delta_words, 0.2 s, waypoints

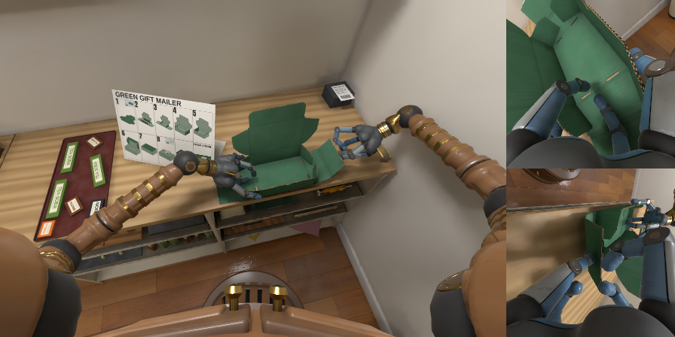R 343 746 540, -76 63 -15, -57 -55 61, 16, tips 0 -1 179, 35 0 133, 0 34 132, -34 0 132. L -12 784 463, 74 65 20, 28 -2 -96, 156, tips 0 97 181, 14 0 179, 2 -79 180, -21 0 173. Base. Head 1 57. Camera 823, 0 84 54, 100 0 0

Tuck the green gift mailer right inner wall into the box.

R left 10 up 9 near 5 tipnear 11 cw 8 tipleft 3 close 1t500502499i500499500m500500500r500500500 L right 2 down 4 near 1 cw 1 close 14t500496501i500500500m505517500r484496506 B500500500
